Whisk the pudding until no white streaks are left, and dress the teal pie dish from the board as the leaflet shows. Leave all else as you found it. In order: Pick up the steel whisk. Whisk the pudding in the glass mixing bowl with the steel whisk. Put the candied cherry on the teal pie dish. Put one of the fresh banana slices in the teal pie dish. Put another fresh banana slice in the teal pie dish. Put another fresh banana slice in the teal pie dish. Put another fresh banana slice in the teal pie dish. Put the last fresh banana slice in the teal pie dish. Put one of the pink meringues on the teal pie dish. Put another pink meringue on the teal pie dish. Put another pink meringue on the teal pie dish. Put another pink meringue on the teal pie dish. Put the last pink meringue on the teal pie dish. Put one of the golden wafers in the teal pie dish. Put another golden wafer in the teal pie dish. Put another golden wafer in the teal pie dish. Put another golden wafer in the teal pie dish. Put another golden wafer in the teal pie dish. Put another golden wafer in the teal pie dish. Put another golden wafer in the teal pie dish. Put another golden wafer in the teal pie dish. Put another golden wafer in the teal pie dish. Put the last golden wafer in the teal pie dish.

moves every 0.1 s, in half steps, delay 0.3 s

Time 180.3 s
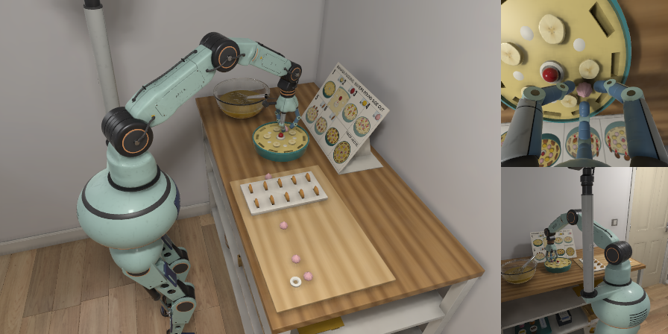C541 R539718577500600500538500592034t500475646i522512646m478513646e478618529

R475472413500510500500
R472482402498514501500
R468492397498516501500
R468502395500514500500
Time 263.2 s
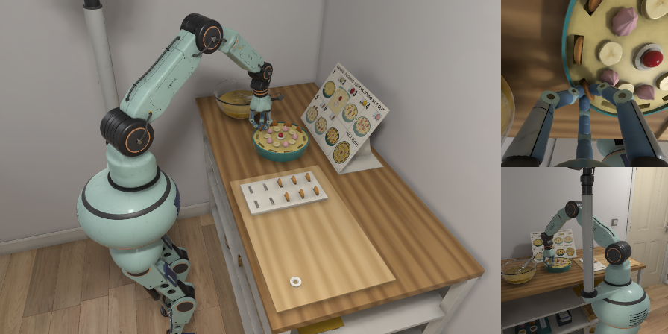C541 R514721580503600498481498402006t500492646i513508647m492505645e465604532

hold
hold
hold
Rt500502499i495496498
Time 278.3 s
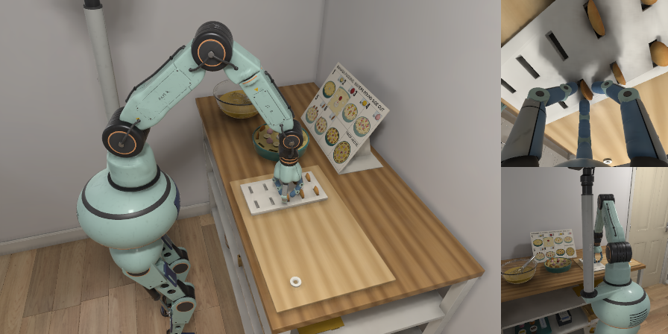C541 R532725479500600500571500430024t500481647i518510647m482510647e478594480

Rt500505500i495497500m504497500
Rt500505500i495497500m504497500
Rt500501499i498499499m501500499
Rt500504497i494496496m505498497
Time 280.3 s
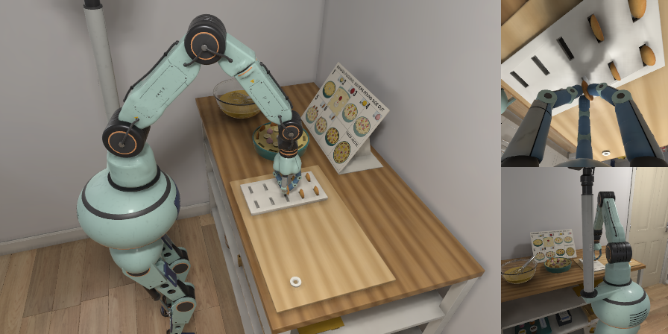C541 R531717482500600500572500430008t500489646i512507647m490505645e474590481

R470476608502488499500
R469484610502488499500
R470488612502488499500
R470494612502486499500
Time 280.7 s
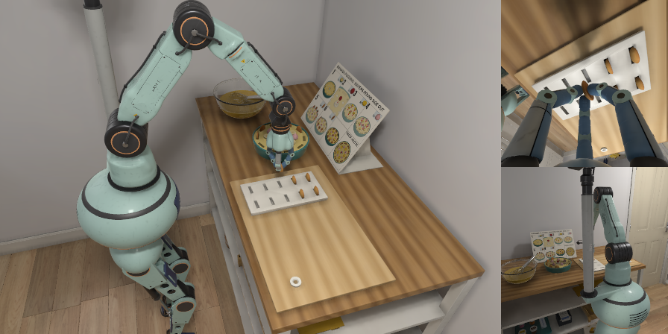C541 R526708501501600500577499436008t500489646i512507647m490506645e466583489

R472500611502486499500
R472506611502488499500
R473518603502490499500
R477528589502490499500i491493495m503501500
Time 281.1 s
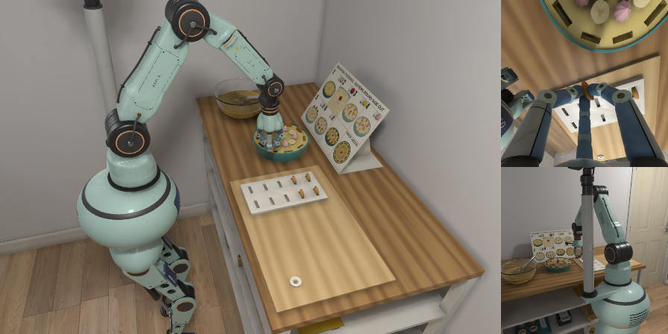C541 R519705526502600500583498444008t500489646i512507647m490506645e461582499

R482530564502492499500
R489522539504494499500
R495512516
hold
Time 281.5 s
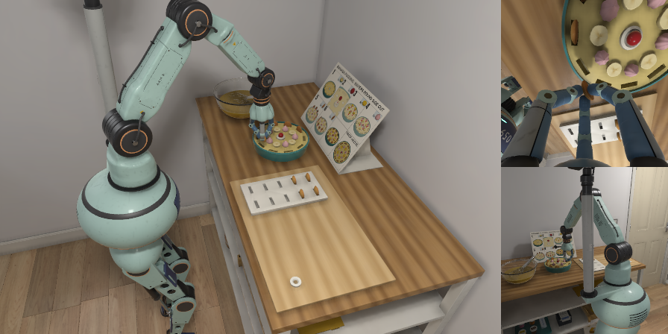C541 R513710547503600500587498451008t500489646i512507647m490506646e460585510

R500500500
hold
hold
R500506500
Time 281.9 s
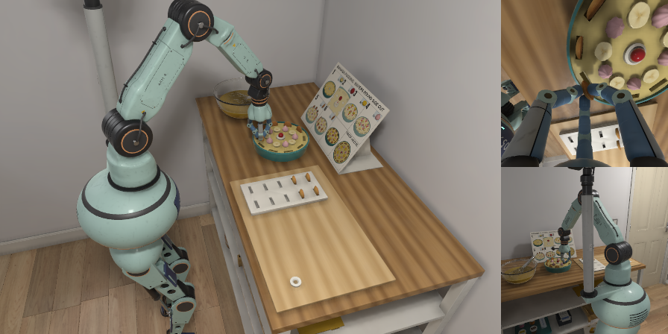C541 R512712550503600502588498453008t500489646i512507647m490506646e461587513

R500510500
R500512500
R500512500
R502512499
R502510499
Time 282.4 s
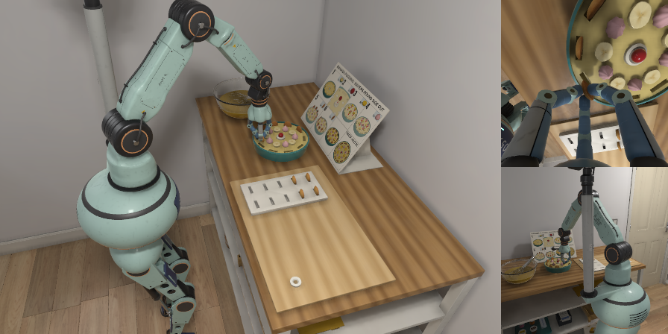C541 R512713550503600502588498452008t500489646i512507647m490506646e461588513

R500510500
R500510500
R500512500
R500512500
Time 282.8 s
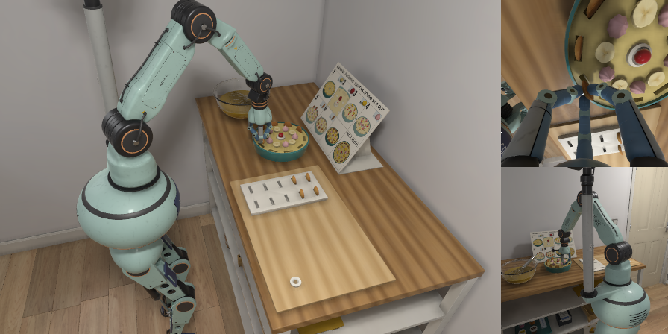C541 R512716550503600502588498452008t500489646i512507647m490506646e463589514

R500512500
R500510500
R500510500
R500512500
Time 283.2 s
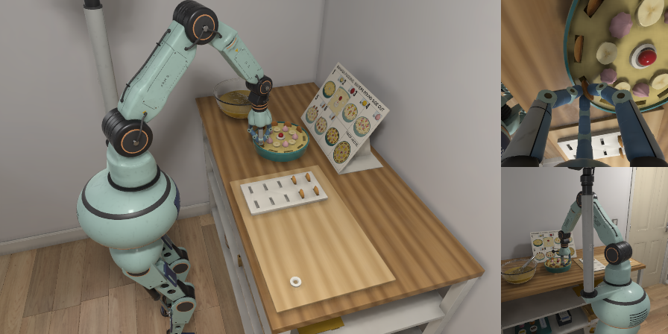C541 R512718550503600502588498453008t500489646i512507647m490506646e464590515

R500500500
hold
hold
hold
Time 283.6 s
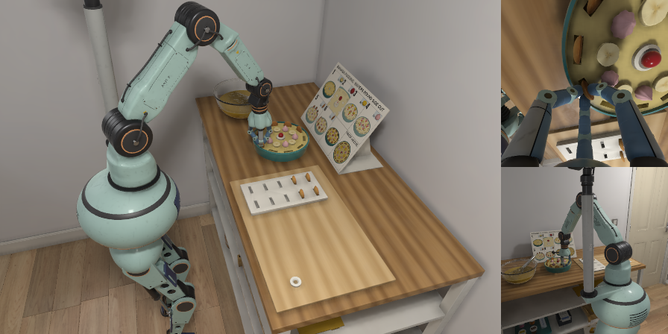C541 R512720550503600502588498453007t500490646i512507647m491506646e465591516

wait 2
Rt501503499m503501499
Rt500501500i496497498m501500500
Rt500499500i501500500m499500500
Rt500498500i502501500m498501500
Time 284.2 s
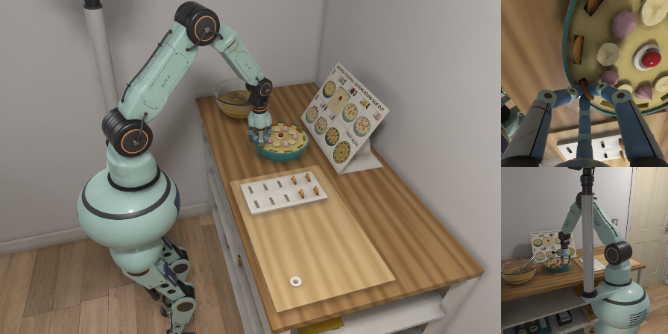C541 R512720550503600502588498453008t500490646i512507647m491506646e464591515

Rt500496500i503501500m497502500
hold
hold
Rm498502501
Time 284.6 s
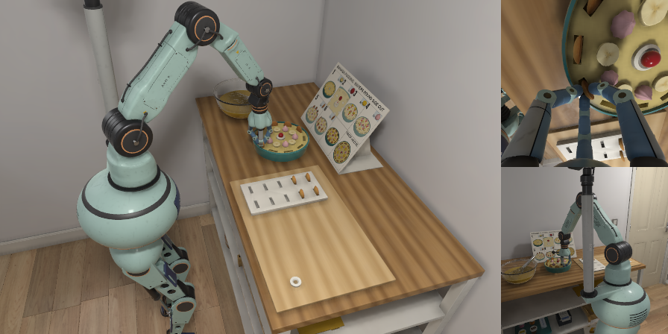C541 R512720550503600502588498453011t500489646i514508647m490506646e464591515

Rt500497501m498502501
R497496499m497501501
R497490499t500496501i499500500
R501478496m498500500
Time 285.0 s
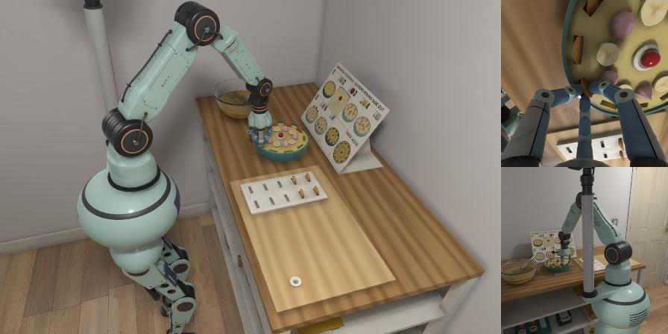C541 R512720550503600502588498452014t500487645i516508647m489508646e464591515

R507464489500502500500t500499500
R516460472498506501500i499500499
R526462448498508501500
R536474426501510502500
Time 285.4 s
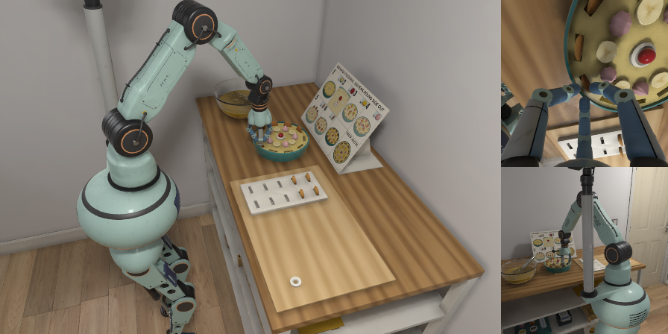C541 R512716549503600502588498452017t500484646i515508647m486508646e463590514

R544486411501514502500
R550498403499516503500
R551506401499516503500
R549512401498514501500
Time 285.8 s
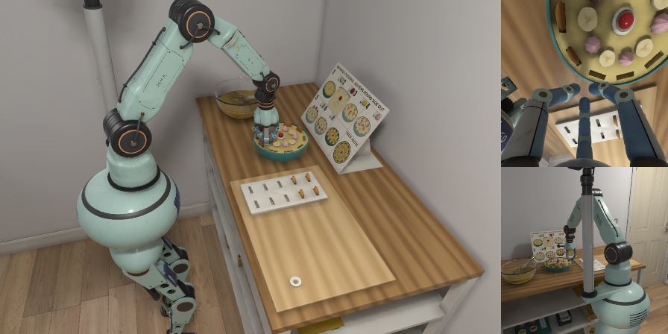C541 R518709537502600502584499446017t500484646i514508646m486508646e462586507

R550514403496514501500
R546518406496514501500
R542522414498514501500
R533520431498512501500
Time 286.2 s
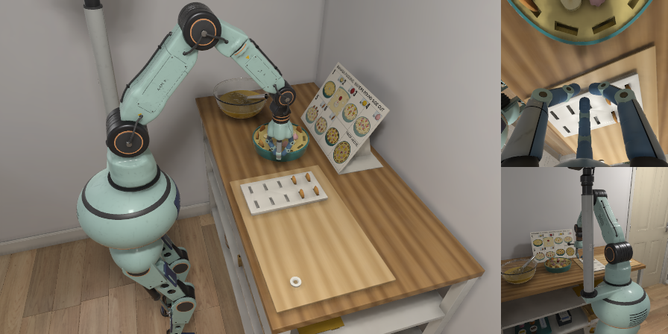C541 R530711515501600501578500437017t500484646i514508646m486508646e468587498

R522516456
R512510477499502498500
R505502490499502498500
hold
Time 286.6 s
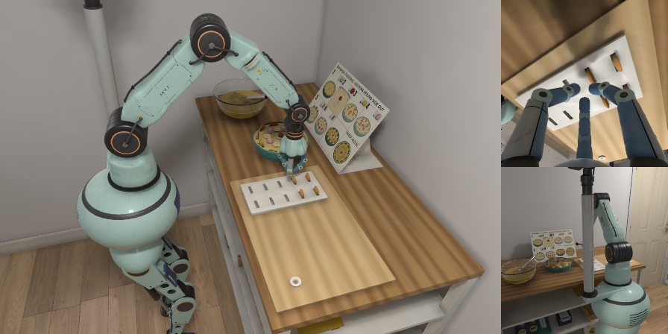C541 R538715498499600500571501430017t500484646i514508646m486508646e475592490

hold
R499502504t500498500i502501500m498501500
R501510510t500494500i505503500m495503500
R505520515
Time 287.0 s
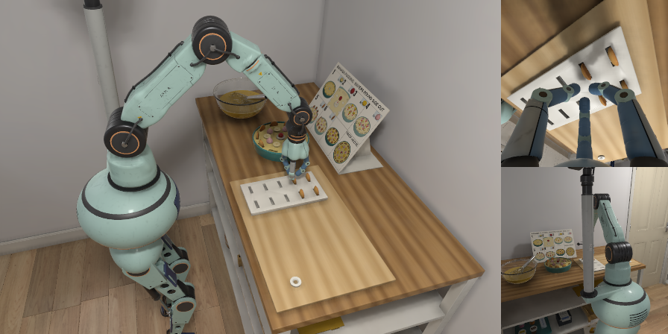C541 R539716496500600500571500429017t500484646i514508646m486508646e477593489

R505532517
R505538515
R503532510
R501520504
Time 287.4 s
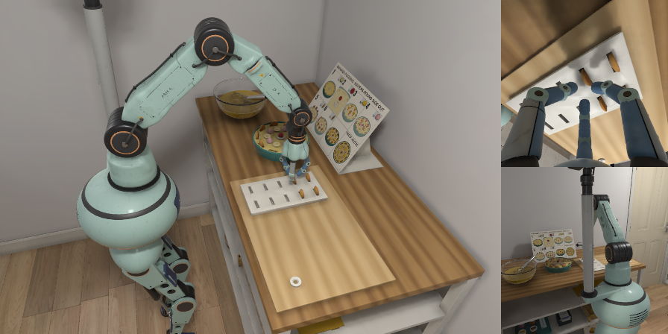C541 R540719499500600500571500429027t500478646i518510646m482511646e478594490

R498510501
hold
R500500500
hold
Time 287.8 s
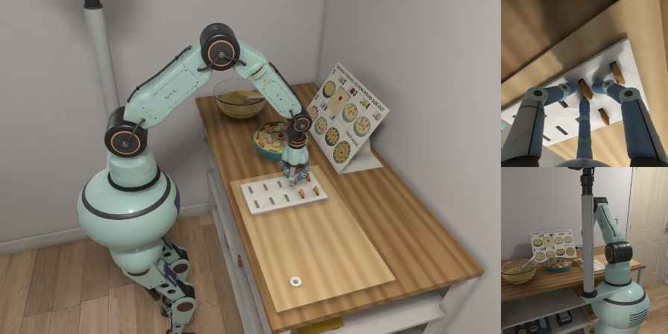C541 R540725500500600500571500429028t500478646i519511646m481511646e481598491

Rt500504500i496498500m504498500
hold
R502500499t500504500i496498500m504498500
Rt500504500i496498500m504497500
Rt500504500i496498500m504497500
Rt500504500i496497500m504497500
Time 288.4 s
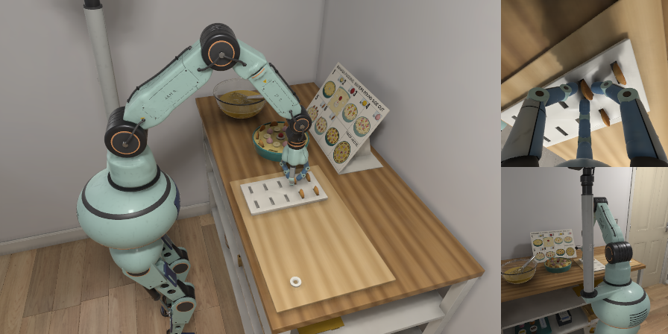C541 R540725500500600500571500429023t500481646i517510647m483510646e481599491

Rt500504500i496497500m504498500
Rt500504500i496497500m504498500
Rt500501500i498499499m502499499
Rt500503498i493496496m506497496
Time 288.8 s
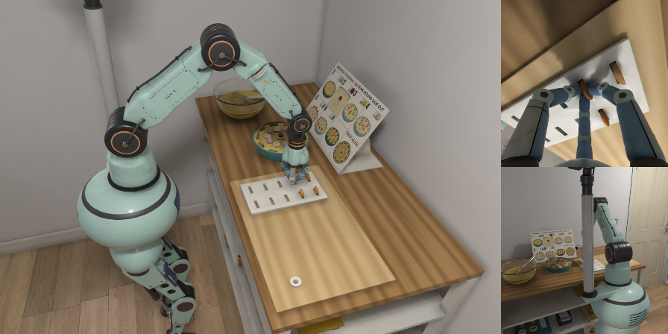C541 R541725500500600500571500429013t500485646i513507647m488507647e481599491

R500500500t500504497i492496495m507496496
R500498500m506497497
R500492500m505499498
R498486501i493495496m504501499
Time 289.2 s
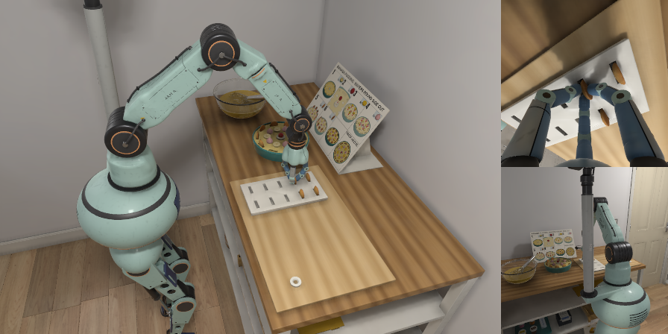C541 R540725500500600500571500429010t500487647i512507647m489506646e481599491

R497472503500496500500
R495458512500492500500m505501498
R489448531500482500500
R479446548502468499500
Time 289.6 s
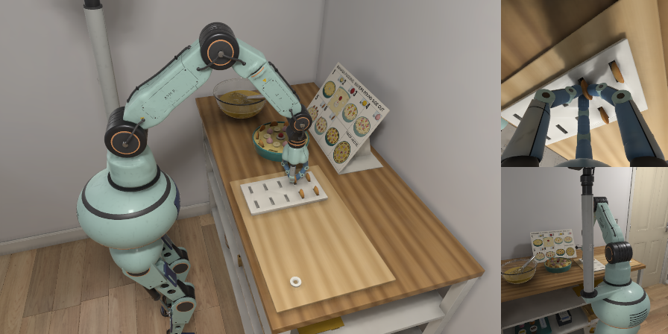C541 R540723500500600500571500429008t500488645i511507647m490504645e481598491

R471450570502452499500
R466460586502442499500
R462474595502438499500i493494496m505502499
R461490598502436499500
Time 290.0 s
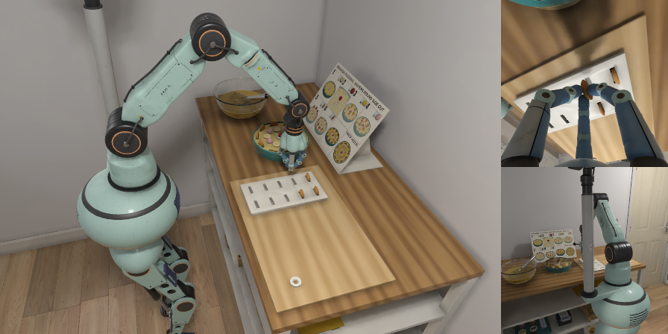C541 R538713507501600500580500440008t500488645i511506647m491504645e474591493

R465510588502440499500
R469522576502450499500
R477524555502464499500
R487520533502478499500
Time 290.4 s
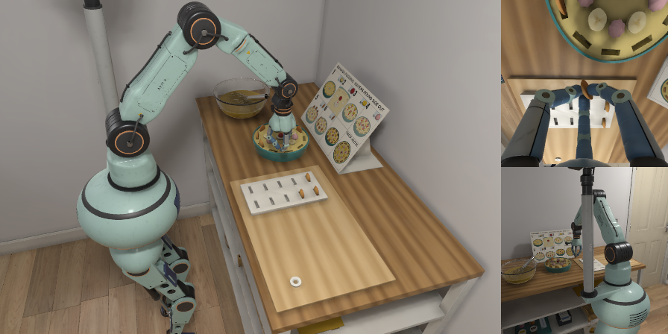C541 R529707527501600502599499483008t500488645i512506647m491505646e467587501

R494510514502490499500
hold
R500500500
hold
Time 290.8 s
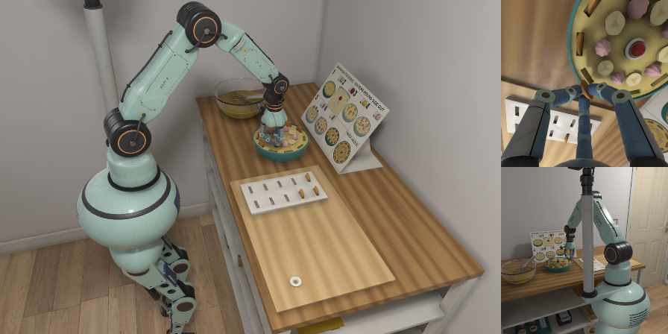C541 R524711539501600503599498512008t500488645i512506647m491505646e467589507

hold
R500506500t500502499i492494495m504502499
R500510500
R502512499
R503510501
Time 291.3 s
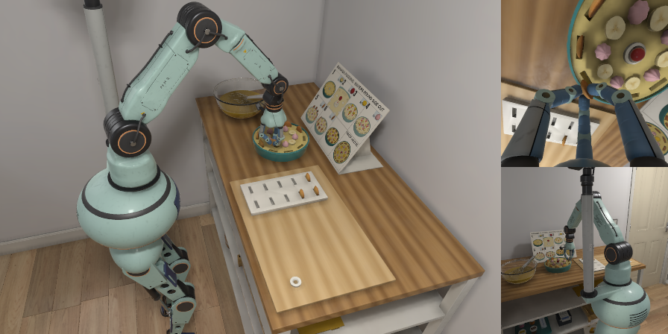C541 R524712540501600503599498513008t500488645i512506647m491505646e467589508

R501510502
R500512500
R500512500
R500512500
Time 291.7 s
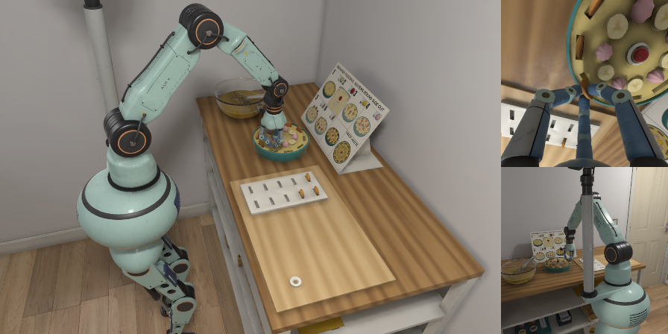C541 R524714540501600503599499513008t500488645i512506647m491505646e468591508

R500512500
R500510500
R500510500
R500512500
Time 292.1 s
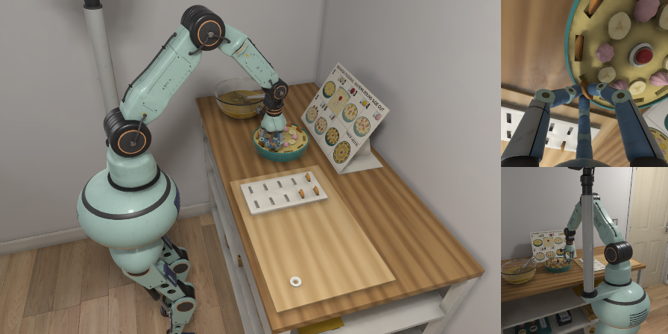C541 R524717540501600503599498513008t500488645i512506647m491505646e469592509

R500512500
R500510500
R500500500
hold
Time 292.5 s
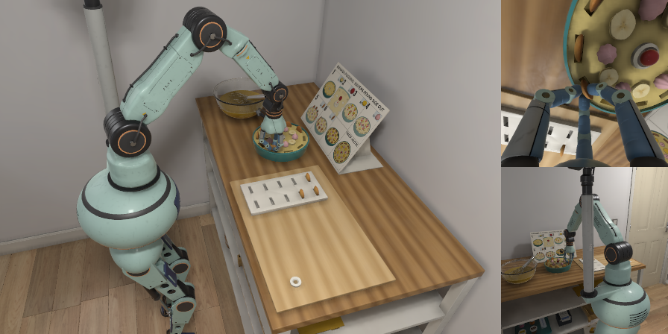C541 R524719540501600503599498513008t500488645i512506647m491505646e470593509

hold
hold
hold
hold
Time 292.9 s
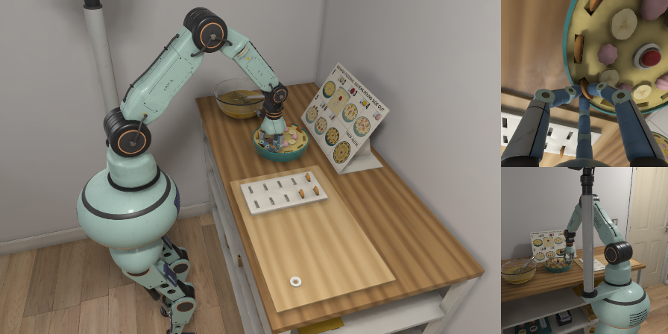C541 R524720540501600503599498513008t500488645i512506647m491505646e471594510

Ri492495495m503502499
Rt500501500i496498498m501501500
Rt500499500i501500500m499500500
Rt500497500i502501500m498501500
Rt500495500i503501500m497502500
hold
Ri502501500m498502500
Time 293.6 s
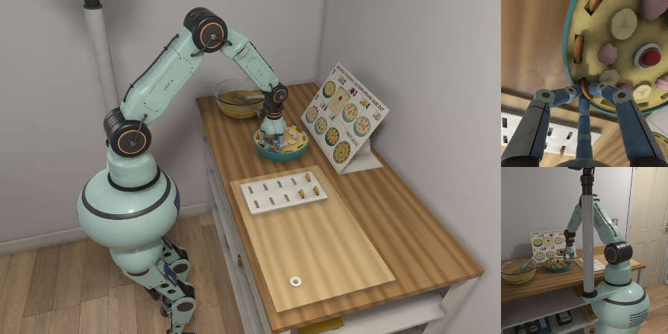C541 R524720540501600503599498513010t500488645i513507647m490505646e471594510

hold
Rm498501500
R500494500
R500486500
R503474495500502500500t500500501i500501500m498501501
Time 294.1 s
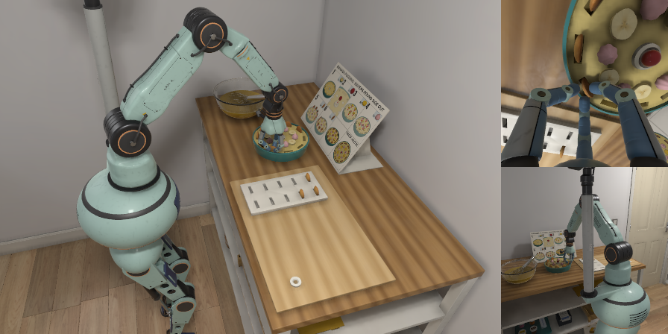C541 R524720540501600503599498513016t500483645i516508647m488507645e471594510

R506462486500506500500t500499501m498502501
R513460462500516500500m498502501
R520464435501528502500
R528478414499538503500
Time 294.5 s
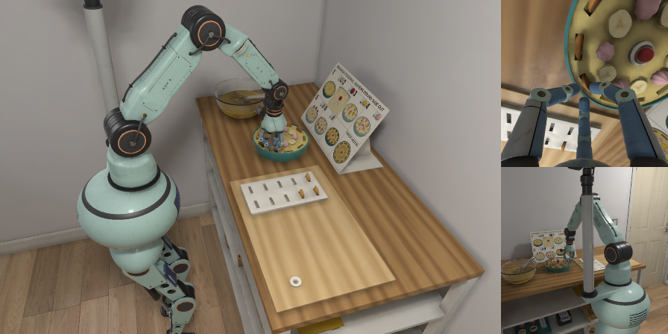C541 R524715539501600503599498512018t500483646i516509647m486508646e469592509

R534492400499542503500m499500500
R538502394499546503500
R538508392498548501500
R536512393496546501500
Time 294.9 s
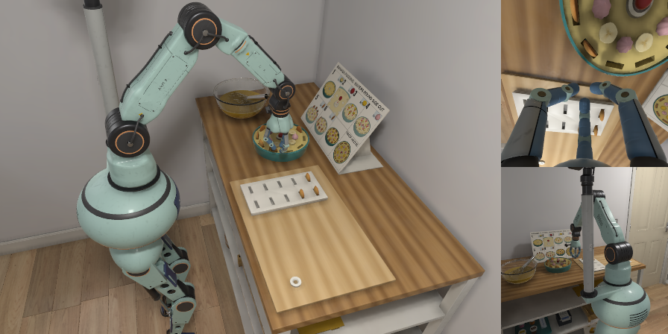C541 R530709524501600503599499489020t500482646i516509647m485509646e468588501

R534514393496546501500
R533518398498544501500
R533522404498542501500
R526520427498532501500
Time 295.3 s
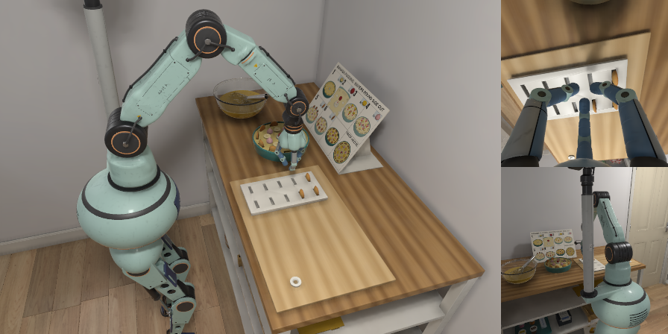C541 R538711500500600502589501455020t500482646i516509647m484509646e473590491

R517516453497520499500
R507510475497510499500
hold
hold
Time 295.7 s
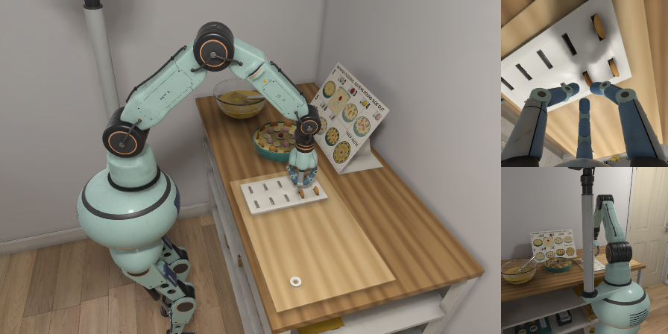C541 R545715482500600501573501432020t500482646i516509647m484509646e479595482

R500510508t500497500i502501499m498501500
R502520512500502500500t500496500i503502499m497502500
R502532512i503502500
R503538510
